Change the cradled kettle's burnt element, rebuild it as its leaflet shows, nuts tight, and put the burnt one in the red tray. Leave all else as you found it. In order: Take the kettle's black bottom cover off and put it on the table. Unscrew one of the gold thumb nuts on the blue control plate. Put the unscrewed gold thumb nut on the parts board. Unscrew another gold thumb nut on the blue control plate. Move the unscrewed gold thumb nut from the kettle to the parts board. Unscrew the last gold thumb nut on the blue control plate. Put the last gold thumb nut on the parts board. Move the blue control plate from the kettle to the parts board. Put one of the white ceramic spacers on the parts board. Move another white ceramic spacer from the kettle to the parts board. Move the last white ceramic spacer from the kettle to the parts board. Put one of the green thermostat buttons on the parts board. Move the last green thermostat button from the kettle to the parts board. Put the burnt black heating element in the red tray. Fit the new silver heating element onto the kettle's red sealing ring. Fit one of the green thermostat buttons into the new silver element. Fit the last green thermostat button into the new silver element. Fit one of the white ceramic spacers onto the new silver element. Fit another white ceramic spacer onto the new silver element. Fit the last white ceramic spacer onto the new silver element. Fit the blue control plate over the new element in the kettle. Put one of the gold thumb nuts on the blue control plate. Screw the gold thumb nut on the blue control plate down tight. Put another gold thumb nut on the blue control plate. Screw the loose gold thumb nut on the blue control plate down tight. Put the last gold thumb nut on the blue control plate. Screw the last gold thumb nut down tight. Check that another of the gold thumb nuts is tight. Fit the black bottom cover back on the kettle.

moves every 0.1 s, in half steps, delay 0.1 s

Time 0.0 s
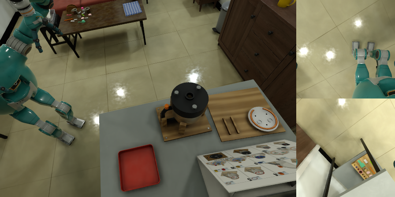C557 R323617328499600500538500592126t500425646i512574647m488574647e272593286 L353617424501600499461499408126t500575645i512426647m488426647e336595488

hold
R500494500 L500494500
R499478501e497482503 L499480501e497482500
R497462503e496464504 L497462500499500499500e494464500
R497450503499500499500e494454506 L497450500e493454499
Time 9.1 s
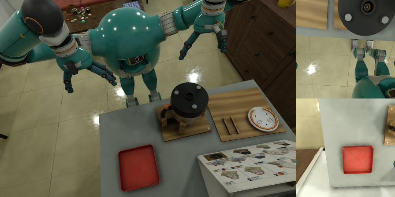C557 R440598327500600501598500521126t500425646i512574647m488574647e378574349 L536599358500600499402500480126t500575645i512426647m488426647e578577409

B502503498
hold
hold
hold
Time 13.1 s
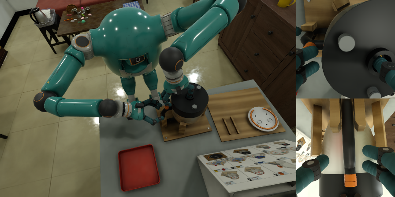C557 R495660331582555517480500598044t500469645i512530646m488530646e374631335 L515639335515599502597485520072t500545646i512456647m488456647e559573386

R520510503e517504495
Re509502497
hold
hold
Rt500504500i500496500m500496500 Lt500496500i500504500m500504500
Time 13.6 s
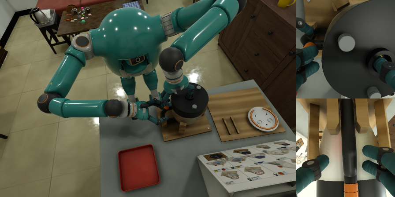C557 R498661331582555516480500598044t500469645i512530646m488530646e377632334 L515639335515599503597484520072t500545646i512456647m488456647e559573386

Rt500505500i500495500m500495500 Lt500488500i500512500m500512500
Li500512500m500512500
Rt500505500i500495500m500495500 L500502500t500488500i500512500m500512500
Rt500505500i500495500m500495500 Lt500488500i500499500m500499500
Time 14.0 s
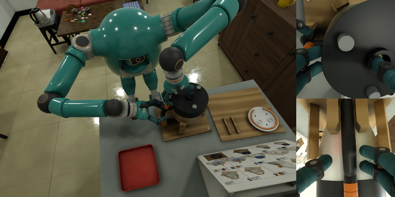C557 R498661331582555516480500598033t500475645i512525646m488525646e377632334 L515638335516599503597484520059t500541646i512464647m488464647e559573386

Lt500484497i500511498m500511498
Rt500505500i500496500m500496500 Lt500469491i500524494m500524494
Rt500504500i500495500m500495500 Lt500458483i500535488m500535488
Rt500504500i500499500 Li500535489
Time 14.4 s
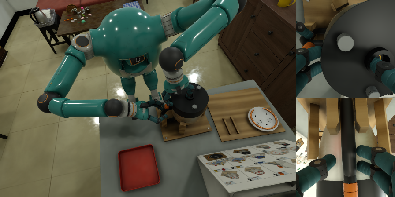C557 R498661332582555516480500598023t500480645i512521647m488521647e377632334 L515638335516599503597484520056t500537645i512464647m488465647e559573386

Rt500504500i500501500m500501500 Lt500458483i500535488m500535488
Rt500504500 Li500535489m500535489
Rt500504500
Rt500504500
Rt500504500
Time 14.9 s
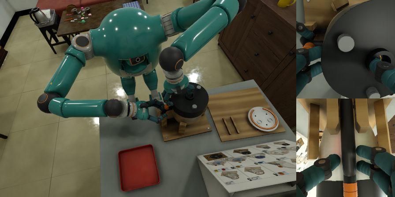C557 R498661331582555516480500598019t500486645i512522647m488522647e377632334 L515638335516599503597484520055t500537645i512465646m488465646e559573386

Rt500504500
Rt500506498i500495499m500495499
Rt500520489i500483494m500483494
Rt500531479i500472488m500472488
Rt500534475i500470486m500470486
Rt500534476i500470486m500470486
hold
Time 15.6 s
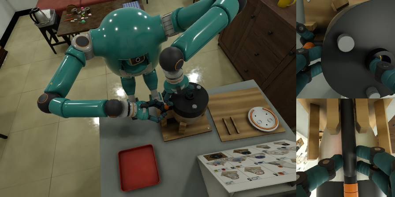C557 R498662331582555516480500598012t500490644i512520646m488520646e377632334 L515638335515599503597484520055t500537645i512465646m488465646e559573386

hold
L500502500
L500498500
L500494500
L500490500
L500488500
L500488500
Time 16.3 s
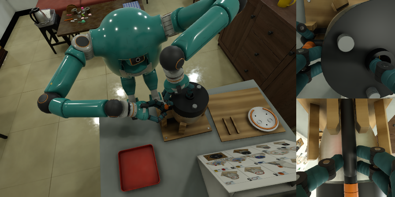C557 R498661331582555517480500598012t500490644i512520646m488520646e377632334 L515637335515599503597485520055t500537645i512465646m488465646e559573386

L499486499
L499484499
L500484500
L500486500
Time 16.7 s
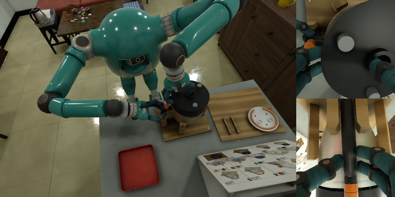C557 R498661331582555516480500598012t500490644i512520646m488520646e377632334 L515634335515599503597485520055t500537645i512465646m488465646e559572387

hold
hold
hold
Rt500518490i500484494m500484494 L500494500
Rt500499500i500499500m500499500 L500488500
